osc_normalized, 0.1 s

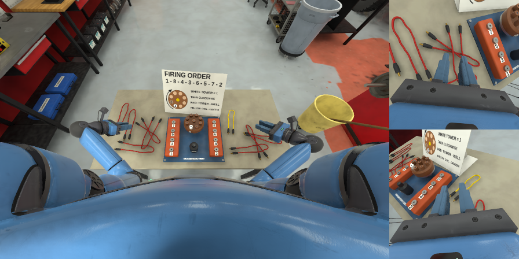R 432 -351 222, 66 61 -44, 68 -73 0, 23. L 459 392 163, 49 -46 -74, -53 -83 17, 23. Base. Head 0 63. Camera 93 -1 832, 45 0 -89, 0 -100 0

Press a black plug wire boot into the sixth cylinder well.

[0.000, 0.000, 0.000, 0.000, 0.000, 0.000, 0.51, 0.035, 0.064, -0.054, 0.046, 0.134, 0.055, 0.51, 0.000, 0.000, 0.000, 0.000, 0.000]
